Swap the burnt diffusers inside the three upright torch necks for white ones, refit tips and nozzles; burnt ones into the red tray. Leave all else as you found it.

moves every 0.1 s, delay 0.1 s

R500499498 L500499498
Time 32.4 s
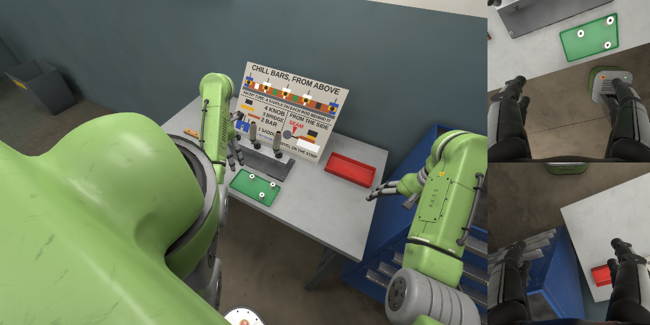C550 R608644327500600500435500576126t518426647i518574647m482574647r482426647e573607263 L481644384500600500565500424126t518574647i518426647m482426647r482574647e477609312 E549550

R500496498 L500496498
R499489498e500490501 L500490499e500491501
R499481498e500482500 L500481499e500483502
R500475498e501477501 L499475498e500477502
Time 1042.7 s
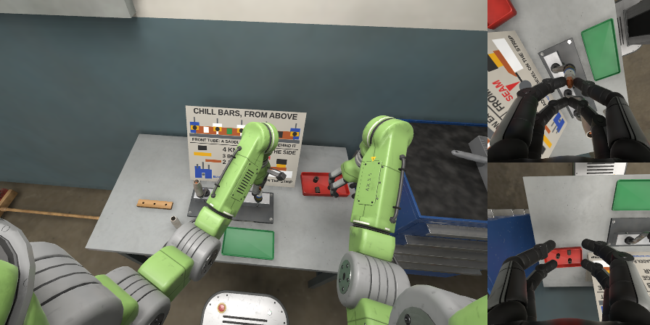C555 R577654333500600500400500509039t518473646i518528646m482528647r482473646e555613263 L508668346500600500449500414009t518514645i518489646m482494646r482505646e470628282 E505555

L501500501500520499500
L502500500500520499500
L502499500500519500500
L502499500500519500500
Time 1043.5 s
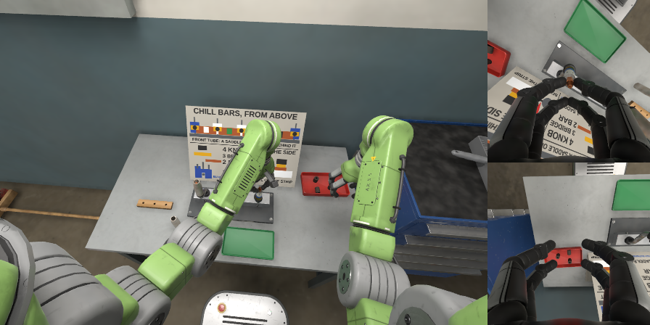C555 R577654334500600500400500509039t518473646i518528646m482528647r482473646e555613263 L511668347500600500409500457009t518514645i518489646m482494646r482505646e471626284 E505555

L502499499500519500500
L502499499500519500500
L502499498500519500500
L502499498500519500500
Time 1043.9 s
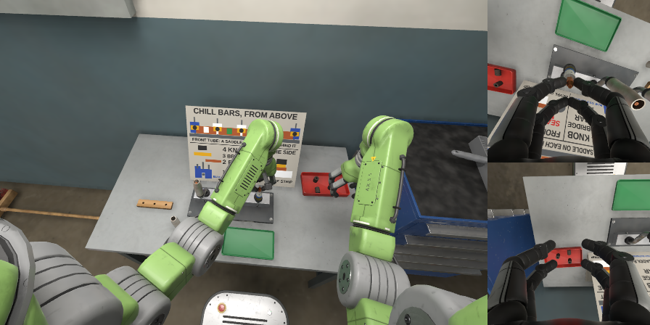C555 R577654333500600500400500509039t518473646i518528646m482528647r482473646e555613263 L512668348500600500401500486009t518514645i518489646m482494646r482505646e472625284 E505555

L502499498500519499500
L502499498500519499500
L502499498500519500500
L502499498500520500500
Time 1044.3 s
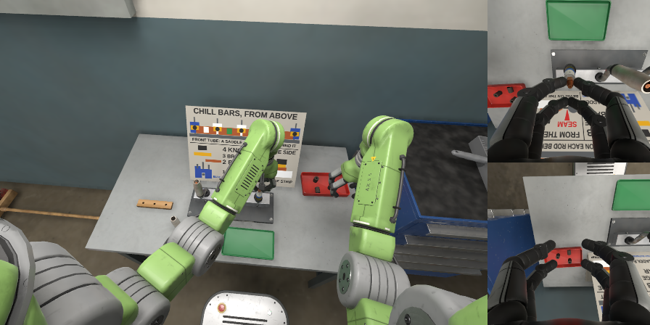C555 R577654333500600500400500509039t518473646i518528646m482528647r482473646e555613263 L513668347500600500401500515009t518514646i518489646m482494646r482505646e472624284 E505555

L502499497500519500500
L502499497500519500500
L502499497500519500500
L502499496500520500500
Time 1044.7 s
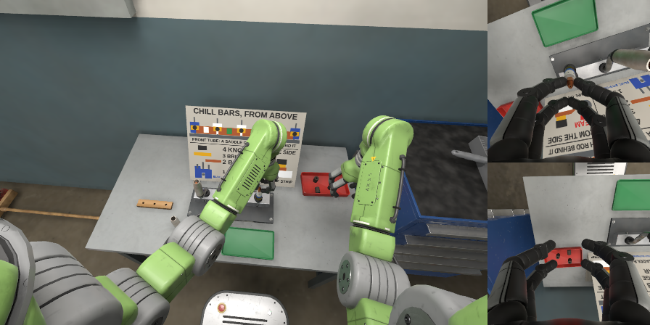C555 R577654333500600500400500509039t518473646i518528646m482528647r482473646e555613263 L515668347500600500410500544009t518514646i518490646m482494646r482505646e472623284 E505555

L502499496500520500500
L502499496500519500500
L501499496500519500500
L501499496500519500500
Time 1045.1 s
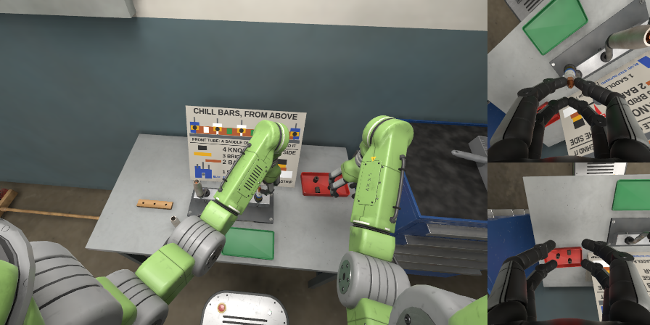C555 R577654333500600500400500509039t518473646i518528646m482528647r482473646e555613263 L516668346500600500427500568009t518515646i518490646m482494646r482505646e473622283 E505555

L501499496500519500500
L501499496500519499500
L500499496500519499500
L500499496500519500500
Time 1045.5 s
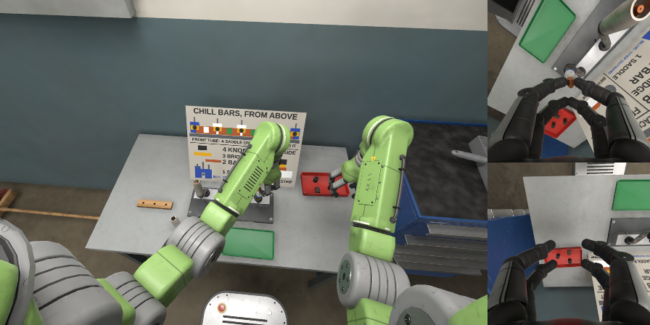C555 R577654333500600500400500509039t518473646i518528646m482528647r482473646e555613263 L516668345500600500450500587009t518515646i518490646m482494646r482505646e473621282 E505555

L500500496500519500500
L500500496500519500500
L500499496500519500500
L499499496500519500500
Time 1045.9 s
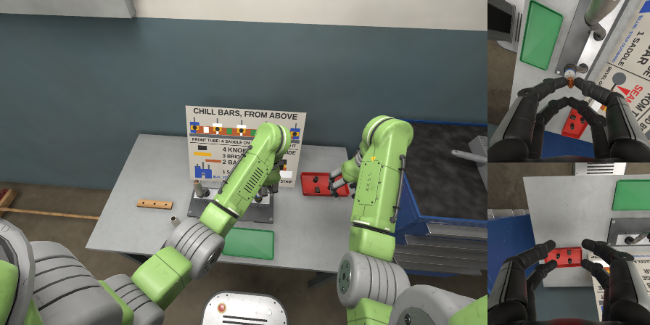C555 R577654334500600500400500509039t518473646i518528646m482528647r482473646e555613263 L517668344500600500477500597009t518515646i518490646m482494646r482505646e472620282 E505555

L499500496500519500500
L499499496500519500500
L499499495500519500500
L499500495500519500500
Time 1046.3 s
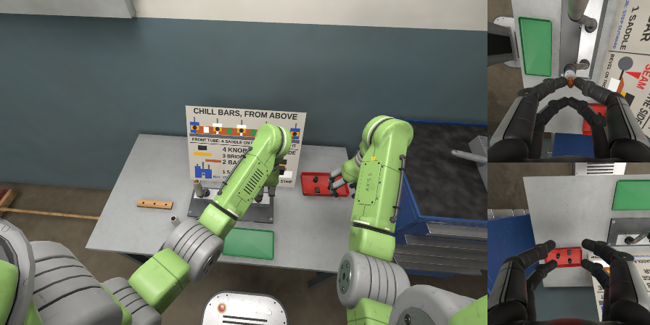C555 R577654334500600500400500509039t518473646i518528646m482528647r482473646e555613263 L517668342500600500507500600009t518515646i518490646m482494646r482505646e472619281 E505555

L498500495500520500500
L498499496500520500500
L498499496500519500500i500515493
L497499496500519500500
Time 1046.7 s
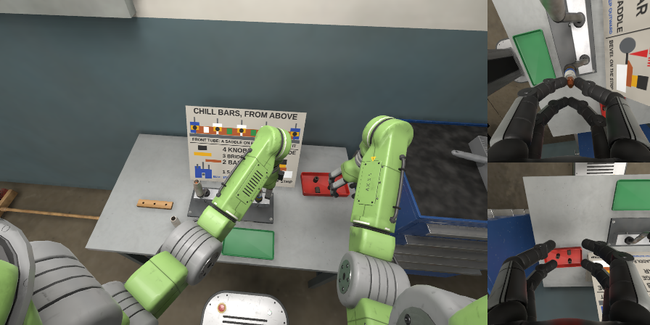C555 R577654334500600500400500509039t518473646i518528646m482528647r482473646e555613263 L516668341500600500536500593009t518515646i518490646m482494646r482505646e471619279 E505555

L497499496500519500500
L497500497500519500500
L498500497500519500500
L498499497500519500500
